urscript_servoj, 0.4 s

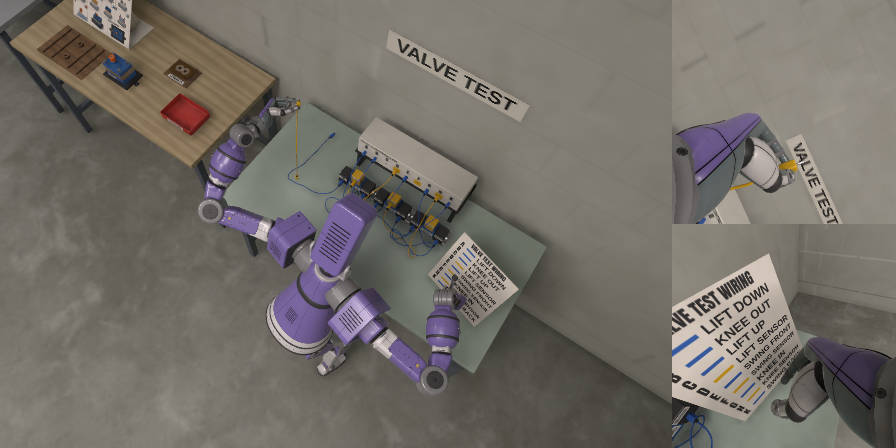R joints 52 85 -35 131 64 -74 127, 423 -302 243, 30 55 -78, 38 -82 -42, 14, tips 15 26 124, 15 68 125, 6 43 74, -10 40 66. L joints 96 130 -43 105 139 -34 77, 298 502 701, 79 -60 14, -62 -78 12, 2, tips 16 -35 124, 16 -59 124, 7 -45 63, -10 -43 55. Torso joints 494. Base. Camera -338 -443 2198, 28 30 -91, 77 -63 2
servoj([0.9041, 1.4916, -0.6181, 2.2809, 1.1250, -1.2926, 2.2135]) # right
rq_move(218) # right
set_thumb([0.015, 0.026, 0.124]) # right
set_index([0.015, 0.068, 0.125]) # right
set_middle([0.006, 0.043, 0.074]) # right
set_ring([-0.010, 0.040, 0.066]) # right
servoj([1.6767, 2.2642, -0.7569, 1.8404, 2.4180, -0.6021, 1.3403]) # left
rq_move(249) # left
set_thumb([0.016, -0.035, 0.124]) # left
set_index([0.016, -0.059, 0.124]) # left
set_middle([0.007, -0.045, 0.063]) # left
set_ring([-0.010, -0.043, 0.055]) # left
set_torso([0.494])
set_base([0.000, 0.000, 0.0000])

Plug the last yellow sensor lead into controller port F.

servoj([0.9060, 1.4860, -0.6176, 2.2803, 1.1233, -1.2984, 2.2136]) # right
set_index([0.015, 0.067, 0.125]) # right
servoj([1.6759, 2.2619, -0.7580, 1.8375, 2.4176, -0.6022, 1.3391]) # left
rq_move(255) # left
set_thumb([0.016, -0.045, 0.121]) # left
set_index([0.017, -0.050, 0.121]) # left
set_ring([-0.010, -0.043, 0.056]) # left
set_base([-0.008, -0.057, 0.0080])
